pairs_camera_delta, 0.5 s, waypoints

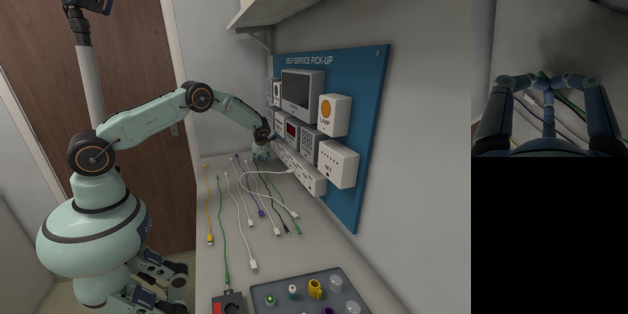R 134 10 1191, 6 58 81, 9 81 -58, 4, tips 0 -9 130, 9 4 132, -10 4 132. Base. Camera 539, -9 -90 -42

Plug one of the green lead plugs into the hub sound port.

position x=+0 y=-4 z=-2 rotation rx=+4.5 ry=-0.5 rz=+0.2 grip=-4 thumb thumb_x=+0 thumb_y=+2 thumb_z=+0 index index_x=-8 index_y=-3 index_z=-4 middle middle_x=+6 middle_y=-2 middle_z=-4 | base forward=+0 left=+0 turn_left=+0.0
